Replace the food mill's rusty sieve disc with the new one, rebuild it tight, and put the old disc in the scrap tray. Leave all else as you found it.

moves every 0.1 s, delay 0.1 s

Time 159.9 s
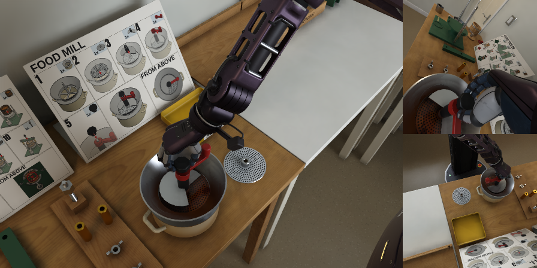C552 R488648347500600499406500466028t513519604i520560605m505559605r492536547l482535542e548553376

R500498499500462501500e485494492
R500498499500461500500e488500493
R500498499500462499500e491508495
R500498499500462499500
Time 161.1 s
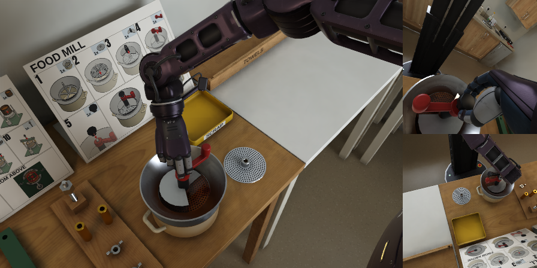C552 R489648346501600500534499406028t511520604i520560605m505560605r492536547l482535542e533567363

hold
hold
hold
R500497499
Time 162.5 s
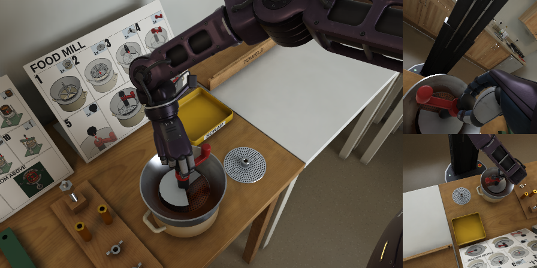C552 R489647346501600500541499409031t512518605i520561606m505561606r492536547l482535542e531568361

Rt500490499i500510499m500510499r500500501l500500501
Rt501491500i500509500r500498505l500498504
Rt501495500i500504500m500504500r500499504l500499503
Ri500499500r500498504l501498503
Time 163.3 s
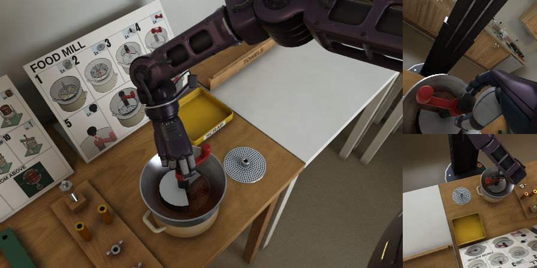C552 R489647346501600500540499409047t512510604i520569605m505569605r492534554l482532549e531568361

R500499498500532500500r500500501
R501499499501549500500l500500501
R501499499500557500500
R501499499500558501500
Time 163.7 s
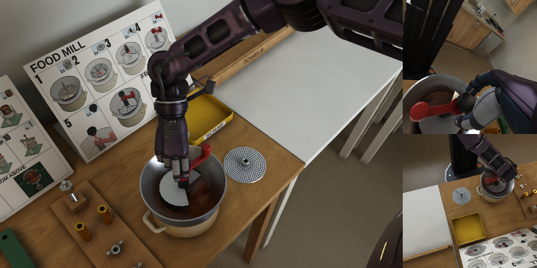C552 R488648346502600500486500401046t512510604i520569605m505569605r492534556l482532550e541564371

R500499498500558501500
R500498498500549501500
R500498498499532500500
R500499499499518500500
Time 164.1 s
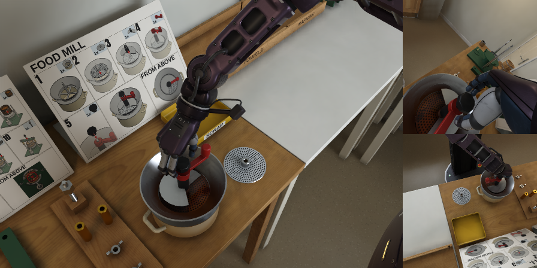C552 R488647346501600500432500427046t512510604i520569605m505569605r492534556l482532550e548557375

R500500499500512500500
R501500498500511500500
R501499498500511500500
R500500498501511500500
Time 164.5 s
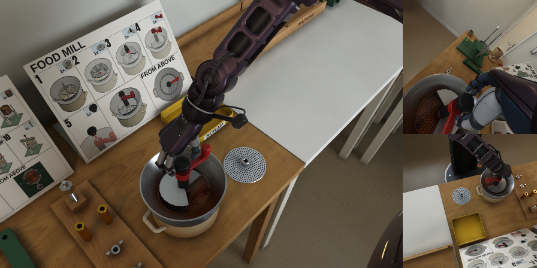C552 R488647347501600499418500442046t512510604i520569605m505569605r492534556l482532550e547553375

R500499498501511500500
R499499498500511501500
R499499498500512501500e502497501
R500500499500523500500e505503503
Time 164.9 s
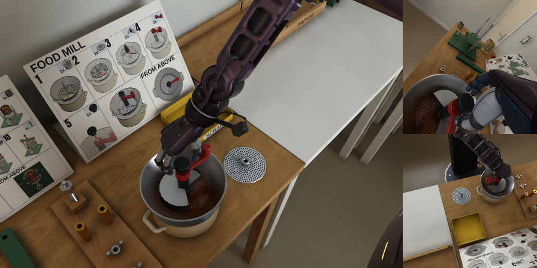C552 R488647347500600499411499454046t512510604i520569605m505569605r492534556l482532550e546551374

R501500499500539500500e511514506
R501500498500552499500e519530509
R502500498500556499500e520547506
R503500499500557499500
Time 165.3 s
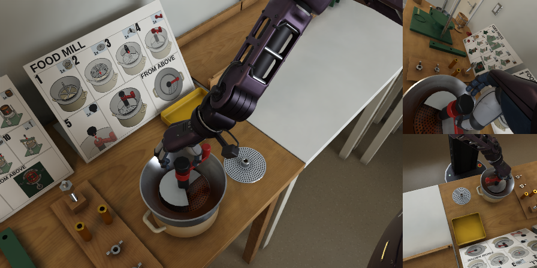C552 R488647347499600499400500507046t512510604i520569605m505569605r492534556l482532550e550556376

R501500499501557500500e489534489
R499501498501558500500e470518481
R498500497501558500500e454499473
R498499497501558500500e442477464
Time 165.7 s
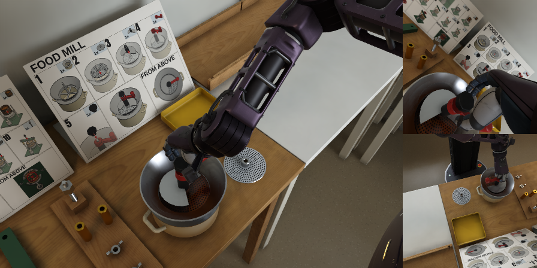C552 R490648347501600499442501581046t512510604i520569605m505569605r492534556l482532550e543569370

R498498499502558501500e441466458
R497498500502558501500e450472456
R498498500502558501500e463484461
R498498499501544501500e477492473
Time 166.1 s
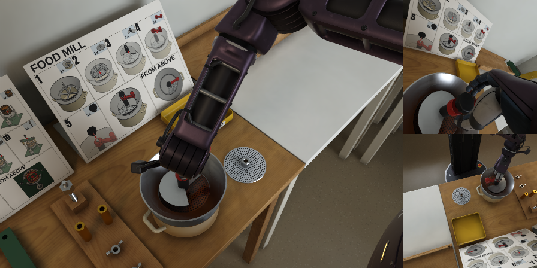C552 R490648347500600500506500600046t512510604i520569605m505569605r492534556l482532550e527560358

R498498498501523501500
R498498499
R499499499500501500500
hold
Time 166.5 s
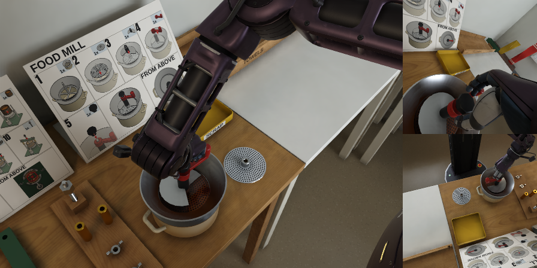C552 R490647347500600501536499593046t512510604i520569605m505569605r492534556l482532550e521558351

R500500499
Rt500507500i500493500m501493500
R500500499t500512500i500488500m501488500
Rt500512500i500489500m500489500
Rt501506499i500498499m500498499r500500499l500501499
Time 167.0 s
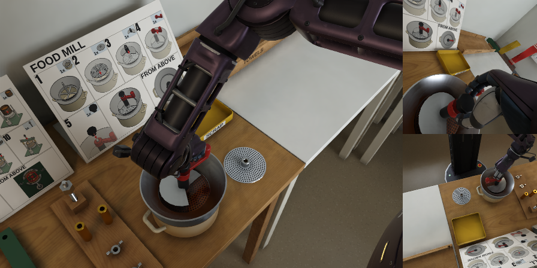C552 R490647347500600501536499593031t512517605i520560605m506560605r492534556l482532550e521558351

Rt502519495i499494498m499493497r500500498l500501498
Rt504533487i498486496m499486494r500500497
Rt505538482i498481494m499482492l501500498
Rt505536483r500500498l501500498
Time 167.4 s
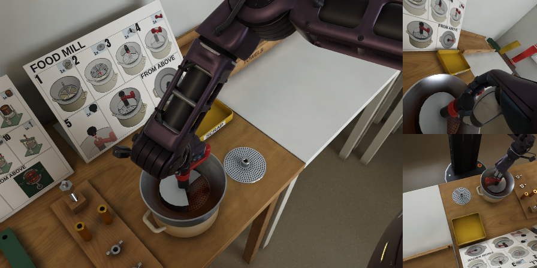C552 R489647347500600500536500593028t512520604i520560605m505560605r492534553l482533548e521558351

Rt505538482i497478493m500479491r500500498
Rr500500498l500500498
Rt505537483i497479493m500480492r500500498l500500498
Rt504534486i498482495m500483494r500500498
R500500500500491500500t504531488i498484495m500485494r500500498l500500498
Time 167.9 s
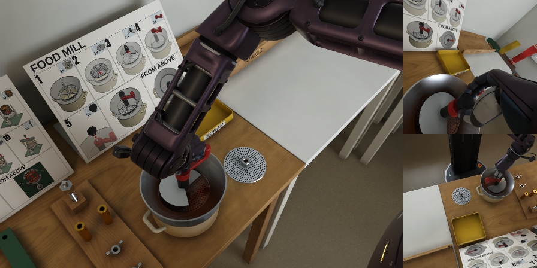C552 R490647347500600501536500593027t512519604i521559605m505559605r492534550l482533545e521558351

R500499500500477500500t503528490i497486496m500486495r500501498
R500499500500466500500t503526491i497487496m499487495l500501499e503486505
R501499500500462500500t503524492i498488497m499488496l500501499e508488511
R501499500500462500500t503523493m500489496r499501499
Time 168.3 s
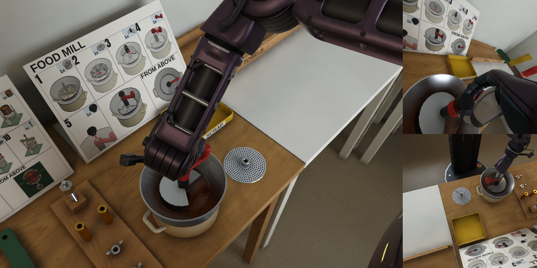C552 R489647347500600500504500600028t512519604i520559605m505559605r492535548l482534544e522554354

R501499500500462500500t502523493l500501499
R501499499500462500500t501523493i498489497
R500499499500462500500
R500499499499462500500t500525492i498488497r500501499
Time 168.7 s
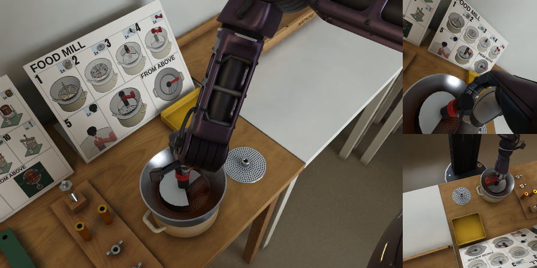C552 R489647347500600500459500591028t514519604i520559605m505559605r491535547l482535543e526552358

R501499499499462500500t501527491i498486496m500488496
R501499499500462500500t501529490m500487495
R500499499500462500500
R500499499500462500500t501528490
